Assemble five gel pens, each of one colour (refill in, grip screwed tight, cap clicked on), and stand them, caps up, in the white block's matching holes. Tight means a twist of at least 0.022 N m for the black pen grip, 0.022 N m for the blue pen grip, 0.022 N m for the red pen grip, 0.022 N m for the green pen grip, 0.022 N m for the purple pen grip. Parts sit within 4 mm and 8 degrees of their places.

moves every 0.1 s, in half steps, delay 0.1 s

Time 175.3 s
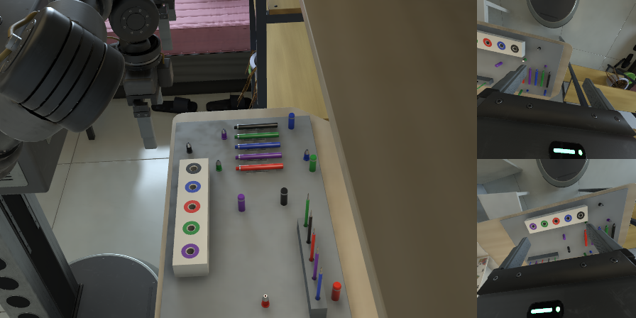C544 R458646422500600500497500600110e453575360 L458641491500600500497500600110e445569553

hold
B497500506
B490500521
B480499539
R493496505 L491498505 B474499553
L488496507 B472499556
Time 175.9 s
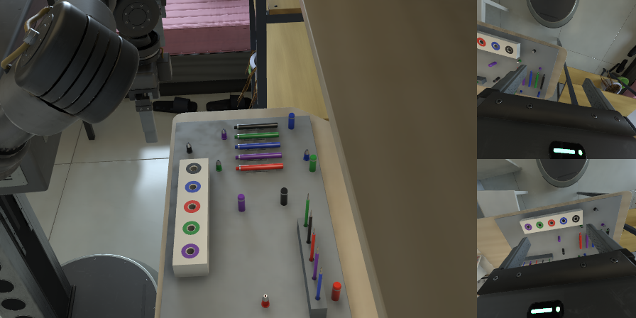C544 R456646429500600500489500599110e454575365 L451642498499600500489499599110e435569557

B474499551
B482499537
B491500517
R510504494 L512502495
hold
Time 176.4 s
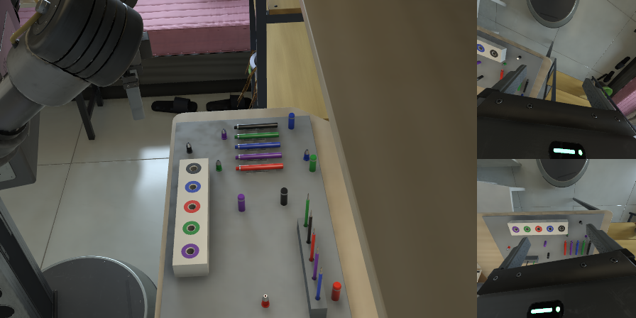C544 R447645440500600500476500597110e456574378 L433641508500600500476500597110e408569566

hold
hold
hold
hold
hold
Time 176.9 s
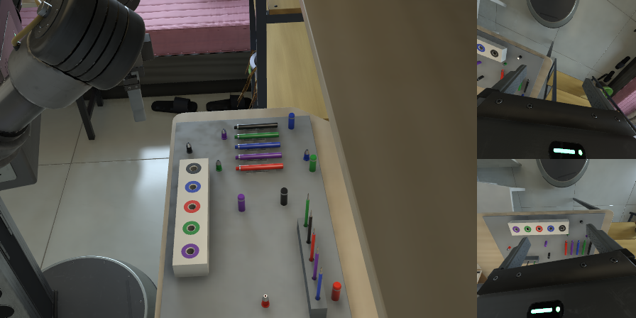C544 R448645440500600500476500597110e456575377 L434641508500600500476500597110e408569565

R513506491500508500460e495496488 L510508494499490502460e501496494
R525514481500516500460e487494476 L516516486498476504460e502492483
R548526461500532500460e481494457 L531530473496452507460e514494471
R570536441500548500460e477494446 L546544460493430510500e538514468
R591546424500560500460e473494442 L563558449489412513460
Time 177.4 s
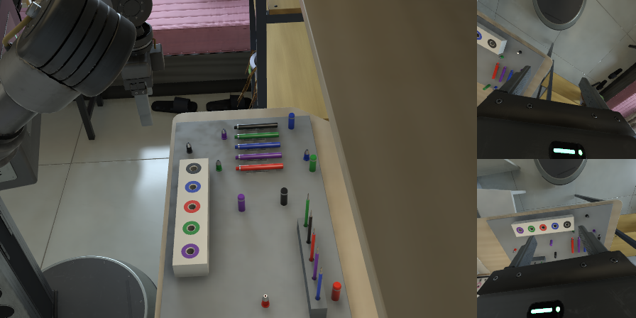C544 R454649435500600500491500600075e454574374 L438645504497600498455500590088e409568562

R603550419500566500460e479502447 L572564444488404512460
R608550417500568500466e497522452 L575566443486400511460
R608546417501570498500 L572566444485398508470
R606544416499570497500 L573566442482398505500
R605542414498570499500 L576564442482398500500
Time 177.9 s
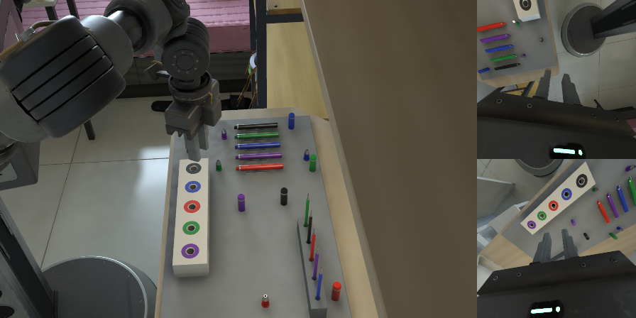C544 R479661415499600501545500589022e452577361 L455661491494598483404499529022e425582557

R608540413498570499500 L579564443481398497500
R611536412499570497500 L581566444482398496500
R611534412499570497500 L583566445482398491500
R611530412498570499500e526532511 L582564447484396488500
R608524413498568499500 L581562449485398486500
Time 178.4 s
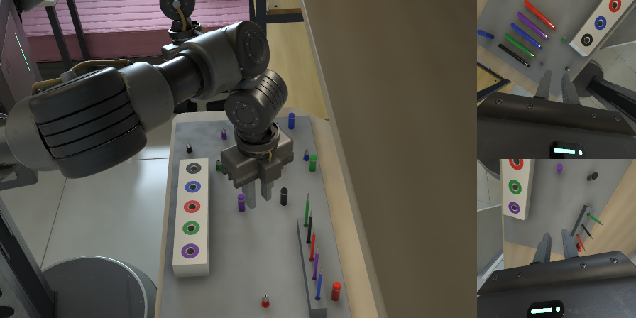C544 R505670394499600501587500549022e457588356 L474677477517595474415500447022e437600552

R603518417498566499500 L580564450487398485500
R586514433499554497500 L578562456491400482500
R567510451499540497500 L574560459494404481500e526538375
R538504472499522497500 L561548468496422485500e517534384
R517500488498510499500 L543534477499442488500
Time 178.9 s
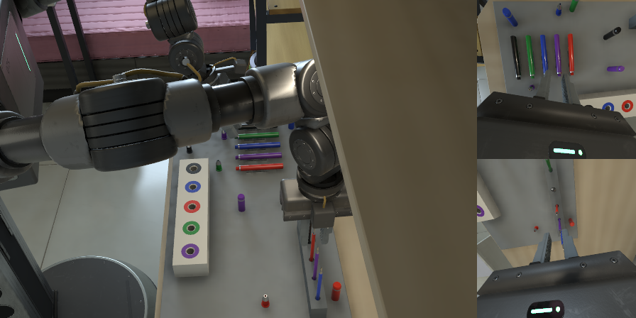C544 R526674377499600500600501506022e465596363 L493692466544590492482500402022e446612530

L523518489500466491500
L509506495500484496500
hold
hold
hold
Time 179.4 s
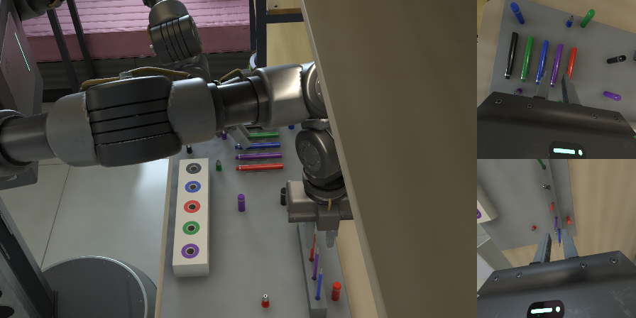C544 R527674376500600500600500503022e466597365 L498696464548588502503500400022e447616517

hold
L500500500
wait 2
R498506499 L500510500
R497516501 L498522499
R497530501503502499500 L497540501
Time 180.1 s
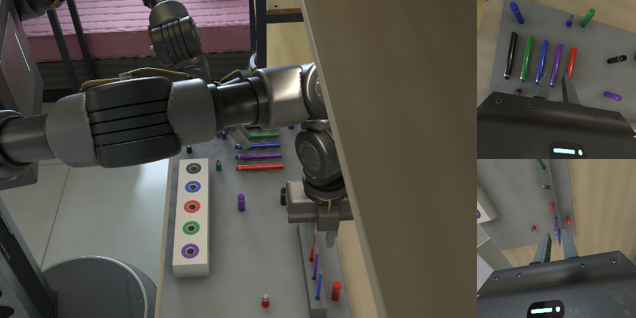C544 R527674376500600500600500503022e466597365 L498697464548588502503500400022e447616517

R499540502 L497552501499498497500
R499536502 L499548502
R499526502500500500478 L498536499498500499478
R499514502 L499518502500500500500
L498508504
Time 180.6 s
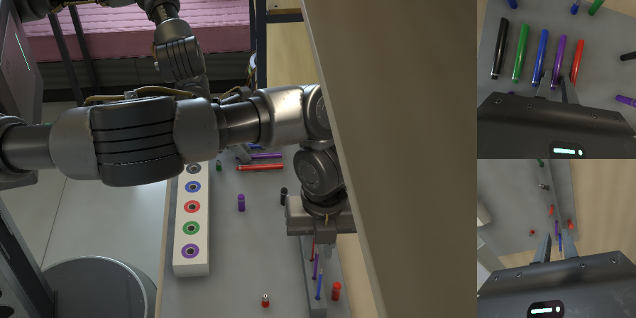C544 R527682376500600501600500502017e467601362 L497707463549587501504500400013e448623517

hold
hold
hold
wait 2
L499498502
L497488501498496504500
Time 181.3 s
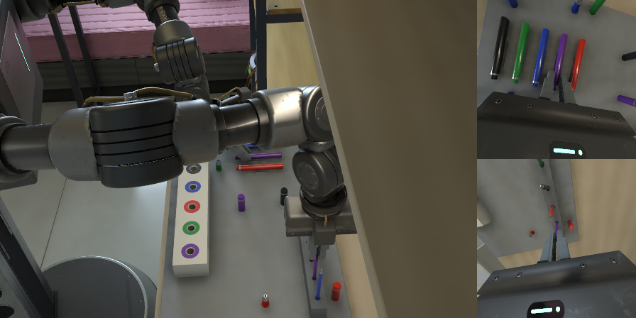C544 R527682377500600501600500502004e467601362 L497707464549587502504500400011e448624517

L497464501496486512500
L495440502494472521500e490450475
L491420500489456535500e483426449
L486408493487442545500e476432435
L477410471480432546500
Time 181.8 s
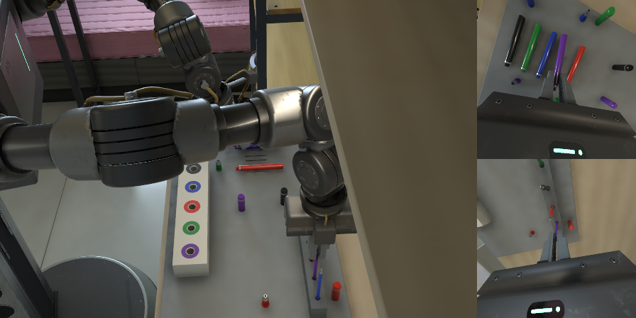C544 R527682377500600501600500502004e467601362 L496695464533594506526497404011e447616512

L466426447472430542500
L457448421465430534500
L456464400459432529500e493504474
L456478387452434525500e504504511
L457482379446434523500e513508546
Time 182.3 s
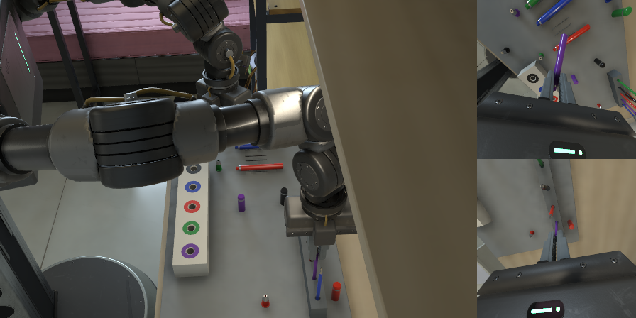C544 R527682377500600501600500502004e467601362 L487680447502599488576491436011e443610498

L457484379441436520500e523526576
L458486377436436517500e529564586
L460488378430436515500e529600577
L463488377429434512500e523626558
L467490381431434508500
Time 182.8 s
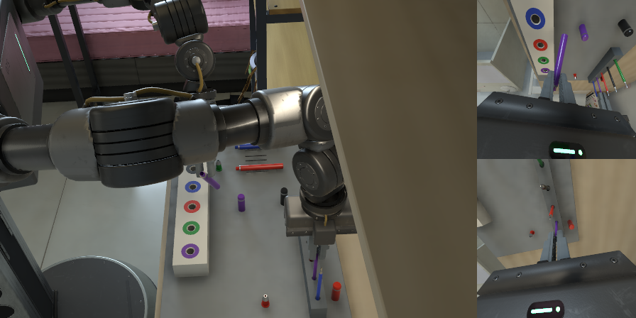C544 R527682377500600501600500502004e467602362 L477677417507582443599486492011e447621512

L469494387435434506500
L471498405445442504500
L476498428459454502500
L486500457473470500500
L493500479487484500500
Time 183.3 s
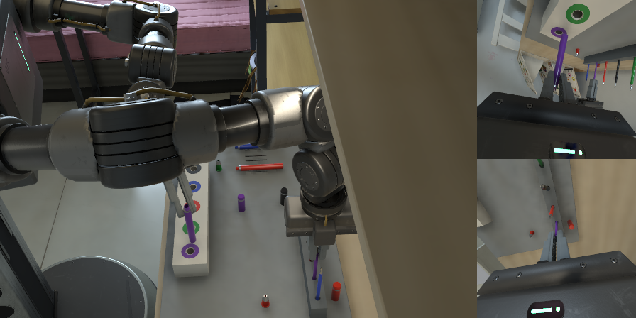C544 R527682377500600501600500502004e467601362 L471676394536552423591499542011e447648511

hold
hold
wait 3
R500496500 L498502499
R500488500 L498504499499500497500
R500470500 L496510498
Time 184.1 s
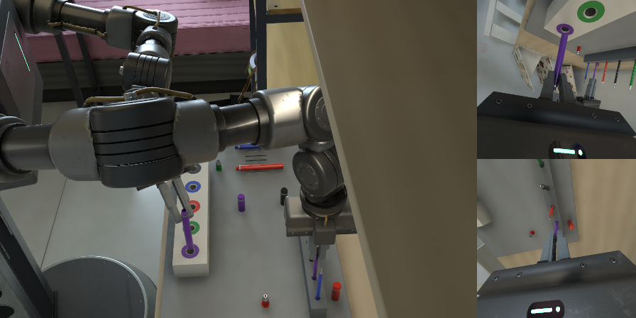C544 R527682377500600501600500502004e467601362 L470676393539549423589500546011e446652509

R497456501 L498518499
R497452501 L497528501
R497462501 L499538502e497516505
R487474505500492500500 L500540500e496522504
R469486509500484500500 L500536500e496522504
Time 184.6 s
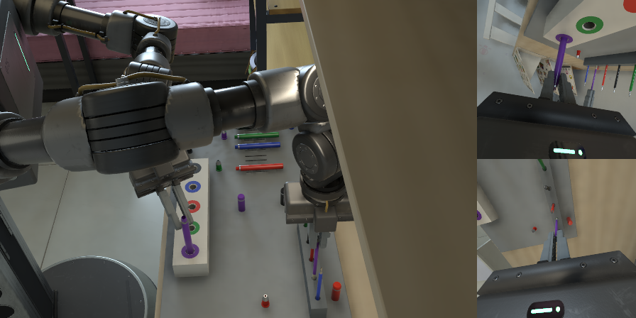C544 R527673377500600501600500503004e466597364 L469682392540549422589500546011e446656510

R437488515500468500500 L498526499
R406480523500454500500 L498514499
R382470531500440500500 L498504499
R370462536501434503500e434460439 L497502501500500500515
R366456536501430503500e429446454
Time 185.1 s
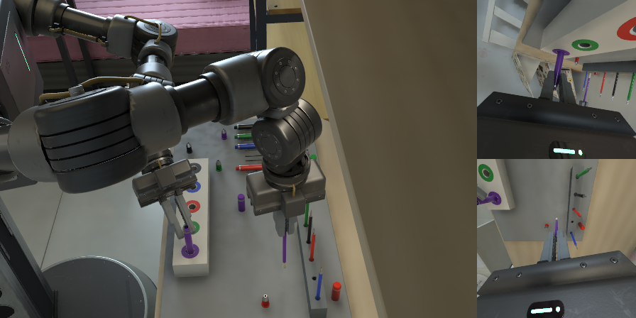C544 R510669381501600500595499532004e456591351 L470687392540548422589499546011e445660510

R369452535501430503500e431448464
R371448535501432503500e435456468
R380448530500438504500
R405454525499448502500 L500498500
R431466517499462502500
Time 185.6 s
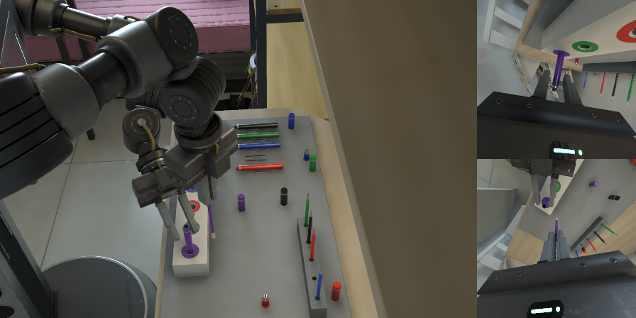C544 R479657390500600501563499578004e440580342 L469688392540549422589500546026e445660510

R462480510501478503500
R484492505
hold
hold
hold
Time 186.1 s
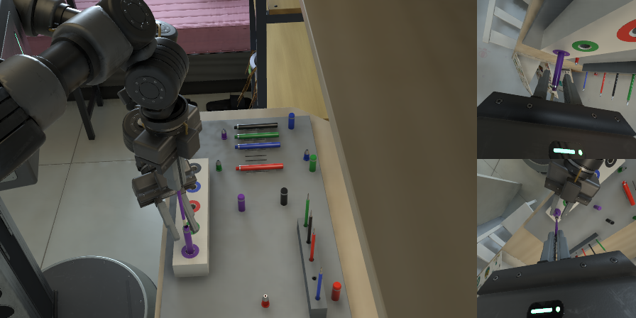C544 R470653392499600501548499588004e435578340 L470688392540549422589500546026e445660510

hold
hold
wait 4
R499502502498500499500
R502504501
R502508501
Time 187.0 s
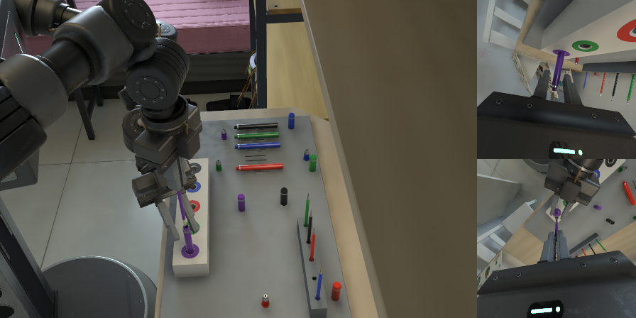C544 R470653392500600500548500588004e436578340 L469687392540549422589500546026e445660510

R502510501
R500510500
R500508500
R499506502
hold
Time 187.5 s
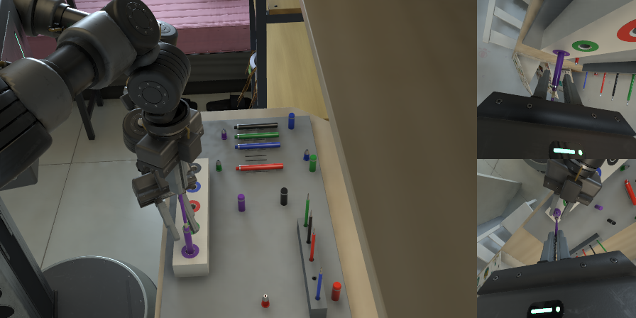C544 R470655392500600500548500588004e437578340 L470688392540549422589500546026e445660510

hold
hold
R500508500
R500522500
R500546500
R500564500e521526497
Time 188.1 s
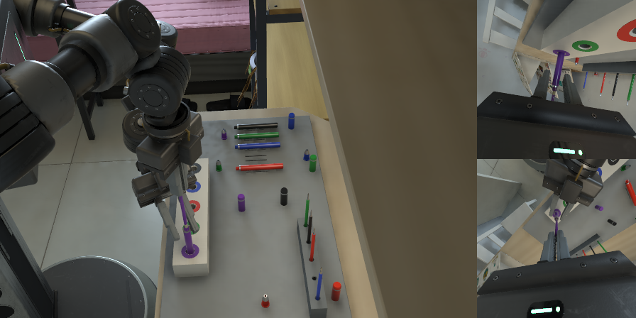C544 R470657392500600500548500588004e438580340 L469687392540549422589500546026e445660510

R500580500
R498584499
R498574499
R499556502
R500532500500500500500
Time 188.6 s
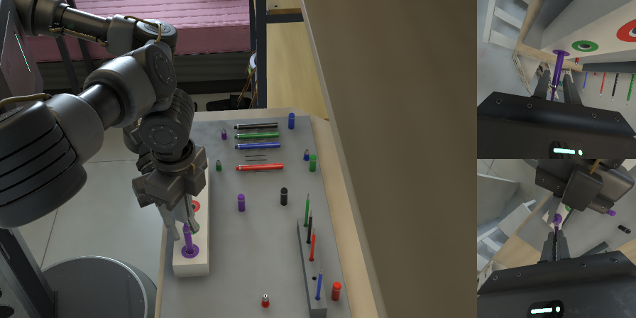C544 R470675392499600500548500588004e444588339 L470688392540549422589500546026e445660510

R499514502
hold
hold
hold
R500500500500500500517 L500502500
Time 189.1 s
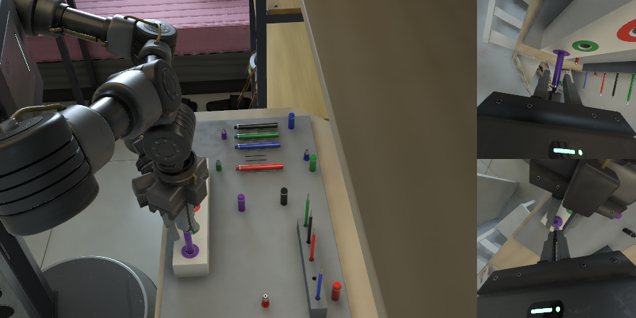C544 R470680392499600500548500588004e446590339 L469687392540549422589500546026e445660510

R500498500 L500504500
R500488500500506500500 L500506500
R501472503500516500500 L501508498
R505448509500534500500e484466510 L501508498
R514428521500552500508
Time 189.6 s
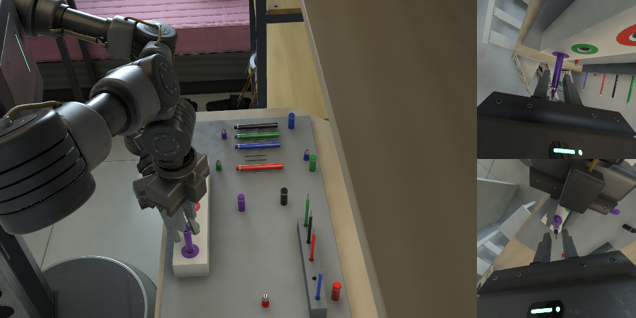C544 R470676392499600500554500584021e446589339 L470689392540549422589500546026e445660510

R531428546500568500500 L499502502
R546442574498576499500
R559466603498580499500
R563488620500580500500
R559506629500582500500e560494623
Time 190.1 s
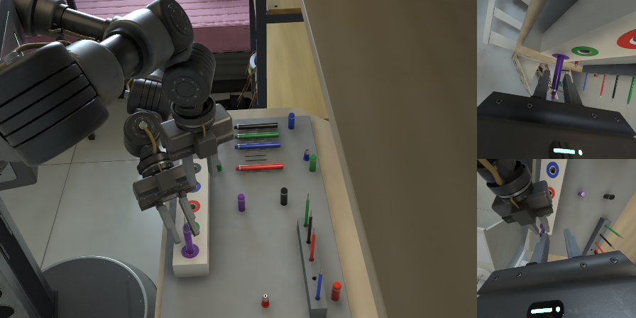C544 R480663408500600500592500540029e449579353 L470689392540549422589500546026e445661510

R547520630500582500500e556506626
R533530632501580498500e553518622
R523540634501580498500e551532619
R514548634501580498500e544540618
R507558631501582498500e538550617
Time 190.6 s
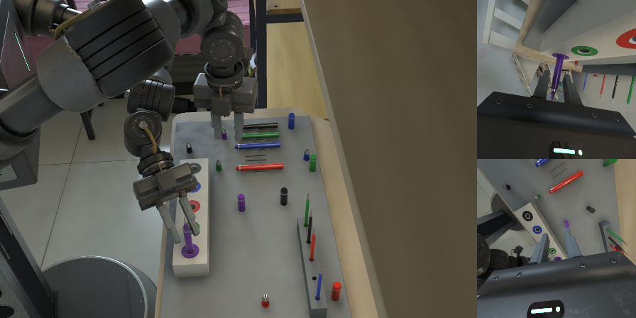C544 R490669440499600500596501473029e463581383 L470689392540549422589500546026e445661510

R497564628501582498500
R486572623501582498500
R478576616501580498500
R473578609501576498500
R473568591501566498500
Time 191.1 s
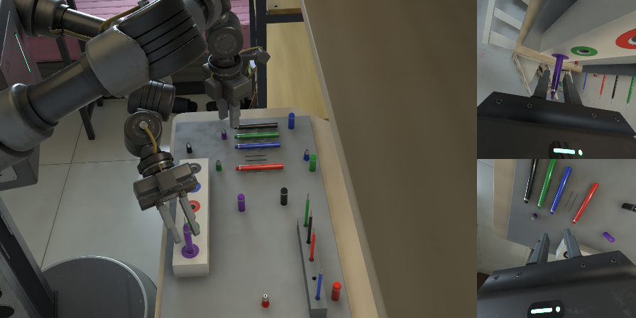C544 R487685470499600500557500418029e470596411 L470689392540549422589500546026e445661510

R477554569501550498500
R487532540501530498500
R496516518501514498500
hold
R499500502502502501500
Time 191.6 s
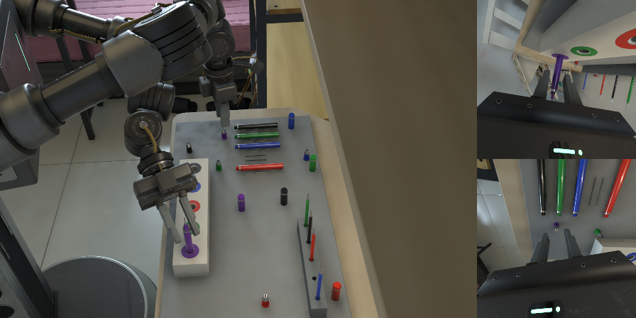C544 R484695483500600500529500404029e471607426 L470689392540549422589500546026e445661510

hold
R500500500500500500500
hold
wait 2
R500510500
R500522500
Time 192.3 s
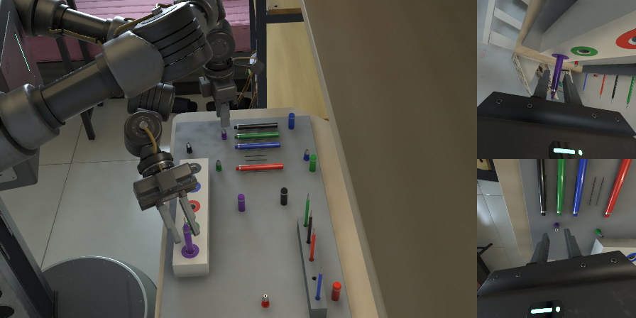C544 R484695483500600500529500404029e471607426 L470689392540549422589500546026e445661510

R498542499
R498552499
R498550499
R500536500500500500470
R500520500
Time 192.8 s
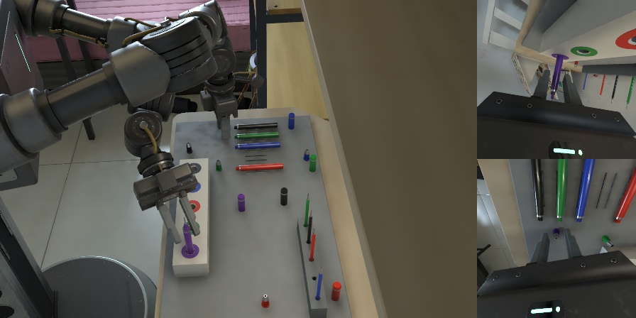C544 R484705483500600500529500404029e473613426 L470689392540549422589500546026e445661510

hold
R500502500
hold
hold
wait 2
R500494500500498500500
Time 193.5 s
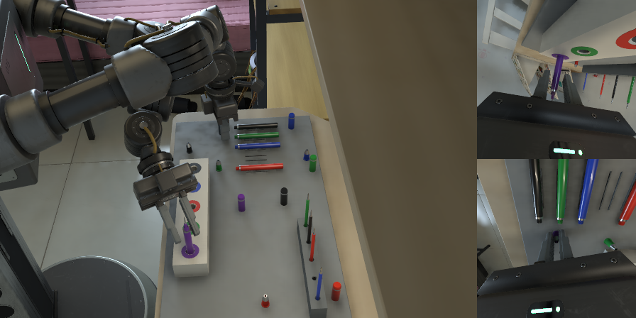C544 R484707483500600500529500404011e473615427 L470689392540549422589500546026e445661510

R500482500500494500500
R500454500500482500500e490458497
R500426500500468500500
R499394497500448500500
R496378489500436500500
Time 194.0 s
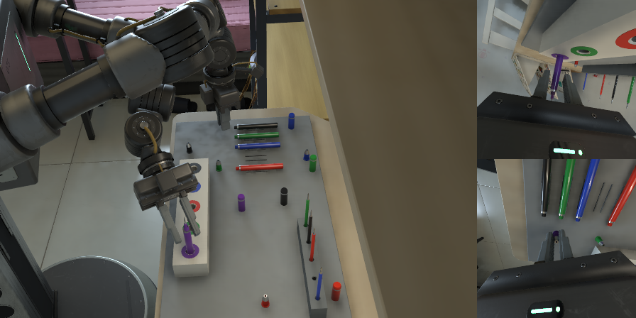C544 R484697483500600500543500410011e471608426 L470689392540549422589500546026e445661510

R495376471500428500500
R491386446499424502500
R488402416499424502500
R484416392499424502500
R483430378500424500500e471432378
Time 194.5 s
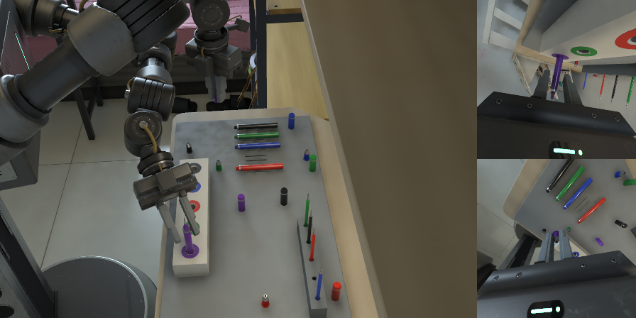C544 R482670471500600500588500452011e465586415 L470689392540549422589500546026e445661510

R482442370499424502500e466442376
R480456365499424502500e463456372
R479468362499424502500
R480480361498424499500
R481490359497424501500
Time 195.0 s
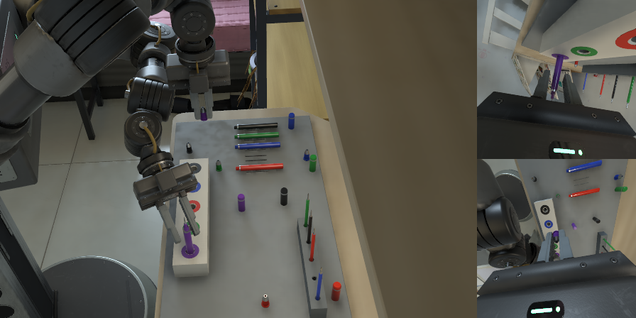C544 R477657439500600501599500514011e456573384 L470689392540549422589500546026e445661510

R479504358497424501500
R480520361499424502500e457520376
R482538366500424500500
R482550373498426499500
R484564396497432501500
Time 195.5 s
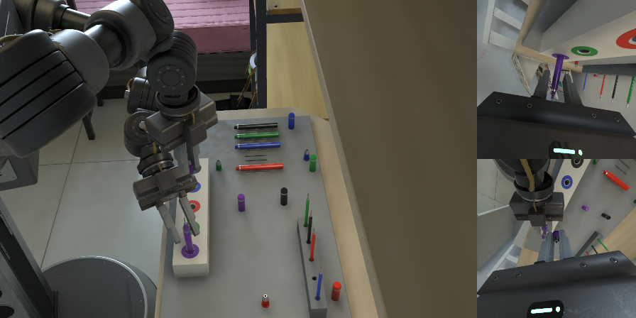C544 R472661406500600501570499571011e446576353 L470689392540549422589500546026e445661510

R490572426497442501500
R494568457497460501500
R497556483498476499500
R499534497e510514498
R500518500e504504500
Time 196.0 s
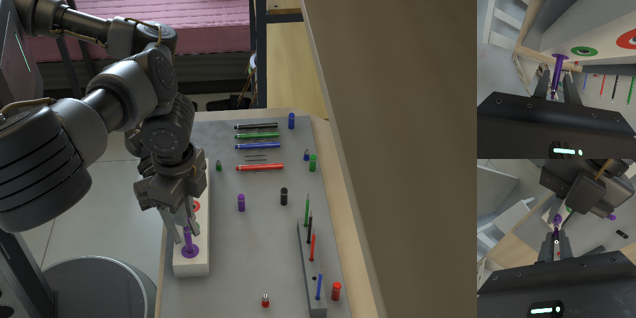C544 R470676392500600500540500592011e445588339 L470689392540549422589500546026e445661510

R500506500
hold
hold
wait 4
R497500501
hold
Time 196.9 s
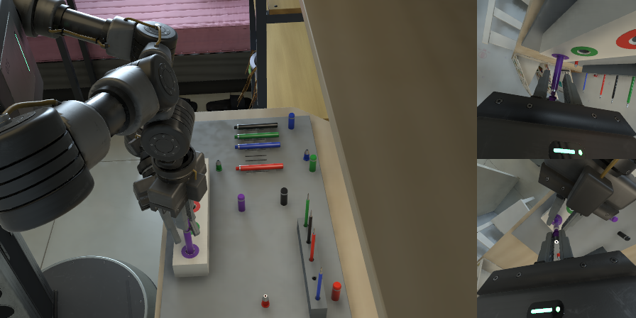C544 R470678392500600500540500592011e445589339 L470689392540549422589500546026e445661510

R497502501
R497506501
R497510501502500501500
R500510500
R500510500
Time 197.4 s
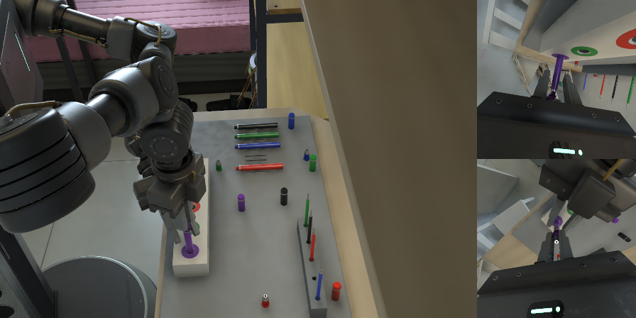C544 R470679392500600500540500592011e446590339 L470689392540549422589500546026e445661510

R500500500
hold
hold
hold
hold
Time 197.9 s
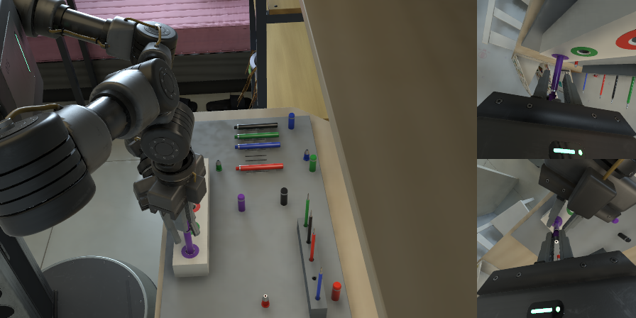C544 R470679392500600501540500592011e446590339 L470689392540549422589500546026e445661510

hold
R500496500
hold
R500494500
R500494500
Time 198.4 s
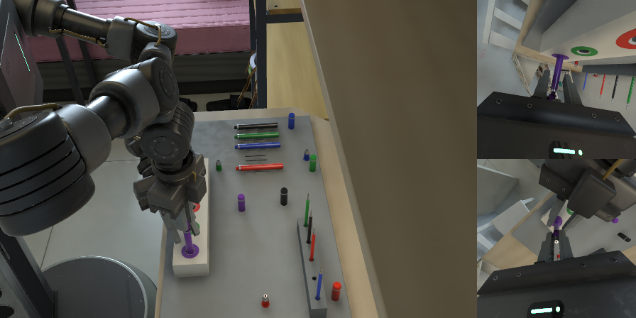C544 R470679392500600500540500592011e446590339 L470689392540549422589500546026e445661510

hold
hold
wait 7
R500502500
R499506502
R499508502
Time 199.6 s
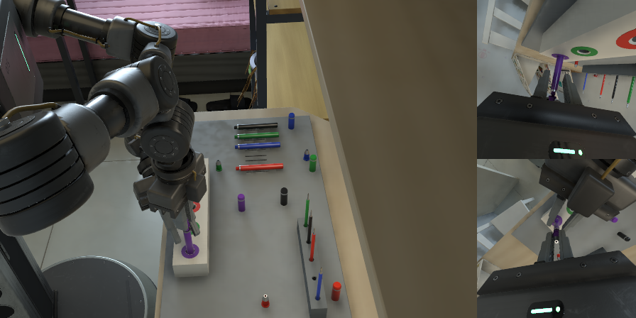C544 R470678392500600500540500592011e445590339 L470689392540549422589500546026e445661510

R500510500
R500510500
R500508500497500501500
hold
R500500500500500500500
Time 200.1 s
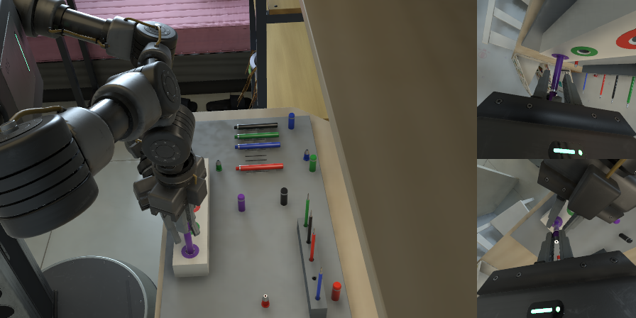C544 R470680392500600500540500592011e446591339 L470689392540549422589500546026e445661510

hold
hold
hold
hold
hold
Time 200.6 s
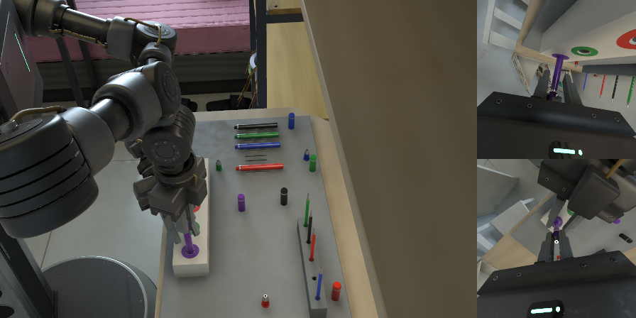C544 R470680392499600500540500592011e446591339 L470689392540549422589500546026e445661510

R500500500500516500500 L500500500500500500474
R500500500500538500500 L500500500
R500500500500572500500
R500500500500600500500e498500499
R500500500500618500500 L499500502
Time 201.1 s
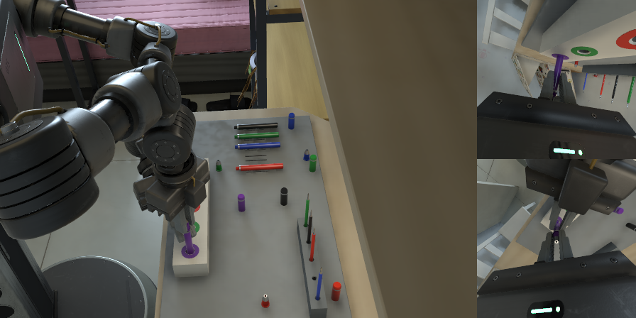C544 R470680392499600500561500579011e446591339 L470689392540549422589500546012e445661510

R500500500500628500500e498498499
R498500499500630500500
R498500499499632502500
R498500499499632502500e500498500
R500500500499632502500
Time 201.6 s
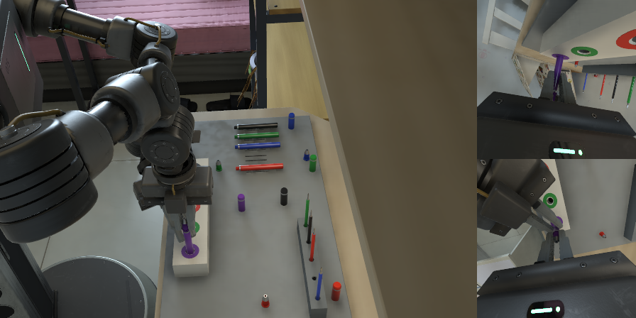C544 R470680392500600501599500487011e446592338 L470689392540549422589500545012e445661510

R500500500499630502500
R499500502499630502500e500498500
R499500502500632500500
R497500501500632500500e497496501
R499500502502630501500
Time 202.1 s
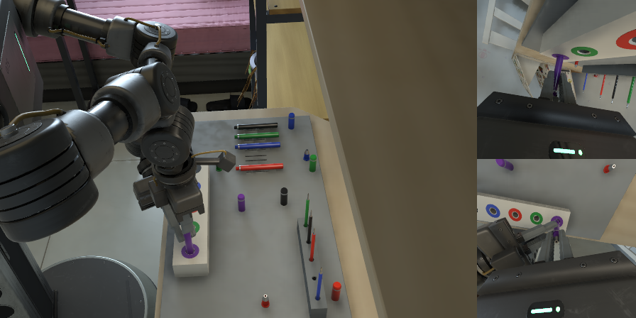C544 R470680392501600501532501405011e446591338 L470689392540549422589500545012e445661510

R500500500501632503500e500498500
R500500500501630503500
R500500500501632503500e501498503
R499500502499632502500
R499500502499632502500
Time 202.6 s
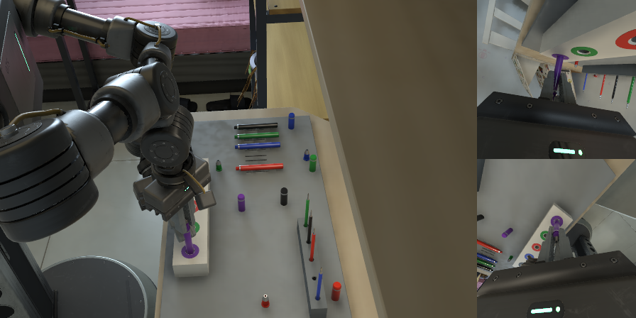C544 R470680392501600501430501429011e446591338 L470689392540549422589500545012e445661510

R499500502500632500500e499498502
R500500500502632501500
R500500500502632501500
R500500500501630503500e500498500
R500500500499630502500
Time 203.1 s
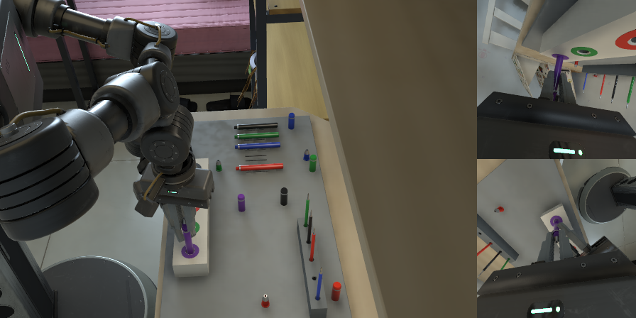C544 R470680392501600500405500531011e446592338 L470689392540549422589500546012e445661510

R500500500499626502500
R499500502500600500500e500500500
R500500500500566500514
R500500500500500500513
R500500500500440500500
